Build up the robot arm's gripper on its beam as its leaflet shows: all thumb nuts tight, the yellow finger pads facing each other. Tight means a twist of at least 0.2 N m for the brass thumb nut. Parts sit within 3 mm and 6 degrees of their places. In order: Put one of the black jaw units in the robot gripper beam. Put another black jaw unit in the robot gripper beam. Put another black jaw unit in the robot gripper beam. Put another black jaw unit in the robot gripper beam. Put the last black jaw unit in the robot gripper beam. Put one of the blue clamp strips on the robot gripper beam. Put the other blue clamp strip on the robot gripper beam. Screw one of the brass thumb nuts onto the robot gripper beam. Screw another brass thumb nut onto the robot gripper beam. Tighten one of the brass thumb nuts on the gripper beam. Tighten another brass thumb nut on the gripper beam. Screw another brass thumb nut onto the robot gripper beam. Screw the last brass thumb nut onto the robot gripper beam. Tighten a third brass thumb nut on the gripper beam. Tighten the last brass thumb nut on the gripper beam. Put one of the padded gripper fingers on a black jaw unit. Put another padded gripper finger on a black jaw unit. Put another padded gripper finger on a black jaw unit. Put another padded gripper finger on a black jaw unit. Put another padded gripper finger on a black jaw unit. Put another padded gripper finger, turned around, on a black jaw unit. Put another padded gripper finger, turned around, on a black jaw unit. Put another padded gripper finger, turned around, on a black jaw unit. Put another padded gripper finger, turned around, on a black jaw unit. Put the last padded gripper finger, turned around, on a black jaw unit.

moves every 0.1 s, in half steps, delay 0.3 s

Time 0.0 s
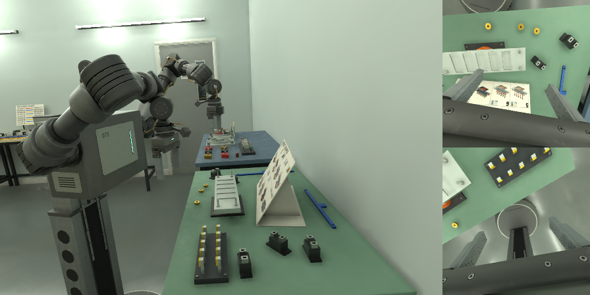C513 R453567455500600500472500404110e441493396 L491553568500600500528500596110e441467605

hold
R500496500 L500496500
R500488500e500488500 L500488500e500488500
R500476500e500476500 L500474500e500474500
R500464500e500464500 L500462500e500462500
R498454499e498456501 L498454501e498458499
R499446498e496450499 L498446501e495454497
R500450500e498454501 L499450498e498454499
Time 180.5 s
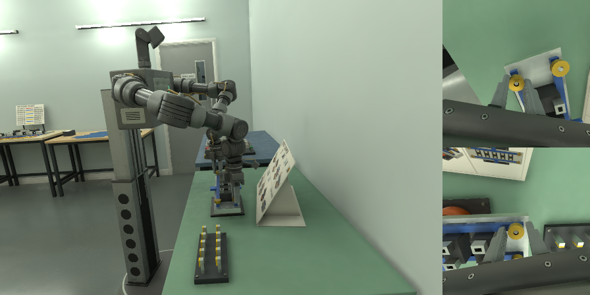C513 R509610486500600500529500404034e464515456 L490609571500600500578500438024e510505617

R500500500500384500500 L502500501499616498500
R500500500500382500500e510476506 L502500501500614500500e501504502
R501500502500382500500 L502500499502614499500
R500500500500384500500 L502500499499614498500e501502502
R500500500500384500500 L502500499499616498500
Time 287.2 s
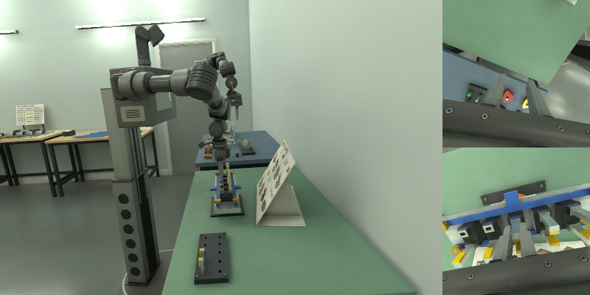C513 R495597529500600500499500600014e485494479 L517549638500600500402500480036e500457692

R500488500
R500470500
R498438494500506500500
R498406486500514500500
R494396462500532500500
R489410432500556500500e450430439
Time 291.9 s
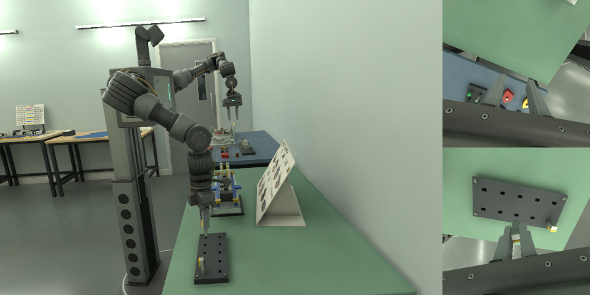C513 R481606439501600500549500413013e434498435 L517549638500600500402500480036e500457692

R517466603501400502500
R518470601501400502500
R520472600502398499500
R518474599500400500500
R518478601500400500500e572476550
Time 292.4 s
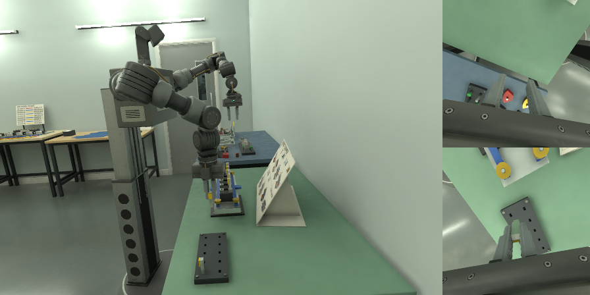C513 R486595466500600499599500486013e444492439 L517549638500600500402500480036e500457692

R519480603501400502500
R519484603501398502500
R518490601500400500500
R516498593502408499500
R514504579502420499500e553496562
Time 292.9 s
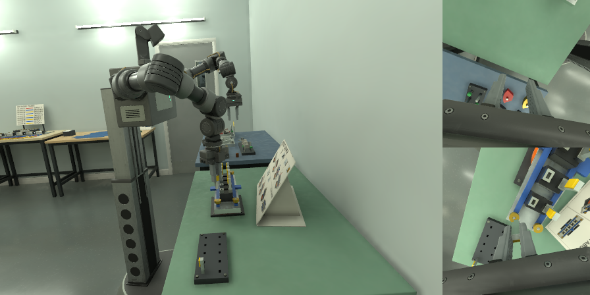C513 R491588492500600499571500570013e461487451 L517549638500600500402500480036e501456692

R510514551502446499500
R506518529500470500500
R501518510500488500500
R501514502
R499512498
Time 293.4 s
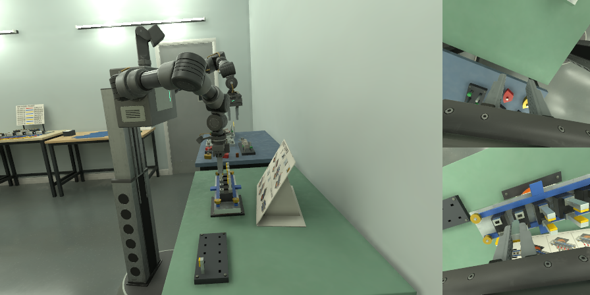C513 R495589514500600500504500600013e476486466 L517549638500600500402500480036e500457692

R498508501
R498504501
hold
hold
hold
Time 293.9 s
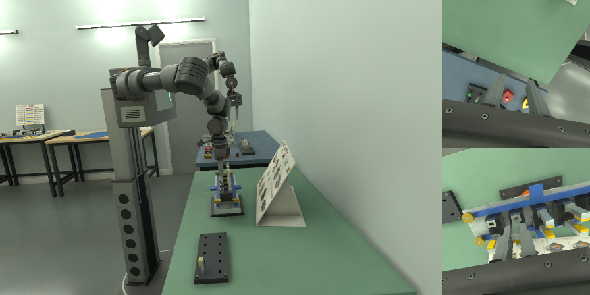C513 R496592515500600500499500600013e478489468 L517549638500600500402500480036e500457692

hold
R500502500
R500506500501502502500
R500510500
R500510500
R500510500
R499510498
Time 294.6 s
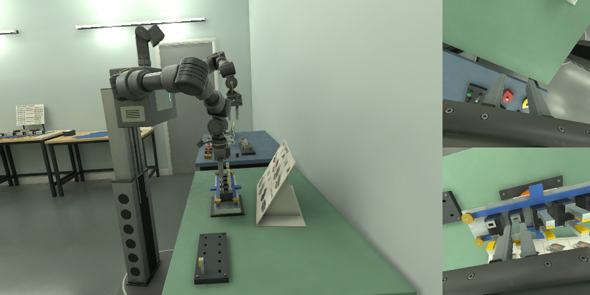C513 R496593515500600500500500600013e478489468 L517549638500600500402500480036e500457692

R500512500
R500512500
R500510500
R500508500
hold
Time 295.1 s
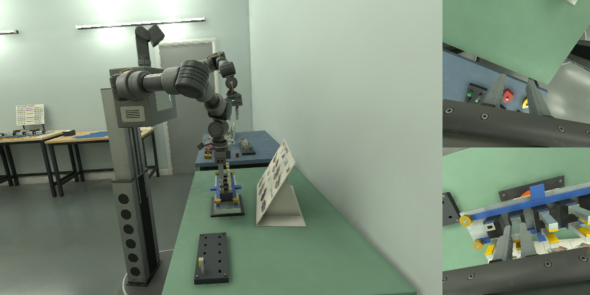C513 R496596515499600500500500600013e478491468 L517549638500600500402500480036e500457692

hold
hold
R500502500500500500514
R500502500500500500513
hold
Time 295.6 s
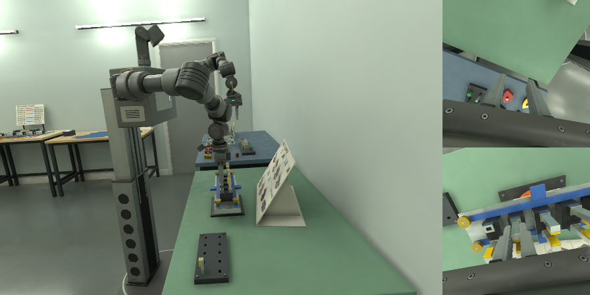C513 R496597515500600500500500600013e478493468 L517549638500600500402500480036e500457692

hold
hold
R500488500
R500468500
R500436494500504500500
R498404486500512500500
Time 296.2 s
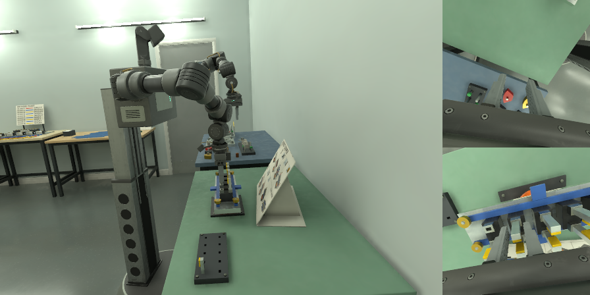C513 R496598515499600500500500600026e478493468 L517549638500600500402500480036e500457692

R494396464500532500500e459422459
R486410435500558500500e441434444
R483438409500580500500e427460433
R483466395500592500500e419486427
R483492388501598502500e418506430
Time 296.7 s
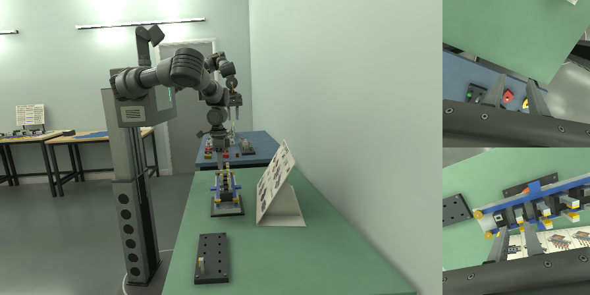C513 R495580511500600500511500599026e473480463 L517549638500600500402500480036e500457692

R483510386501600502500e420518437
R481522387498600501500e422524443
R481528389498598501500e429528454
R482536391498598501500e435530460
R481544389498598501500e438534465
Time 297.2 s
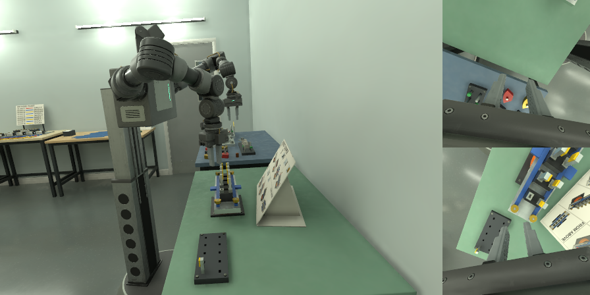C513 R491572485500600501580500560026e453477445 L517549638500600500402500480036e500457692

R481552389498600501500e449536475
R483556386500600500500e457536481
R483562388499600498500e462536484
R481568389498598499500
R482576391498598501500
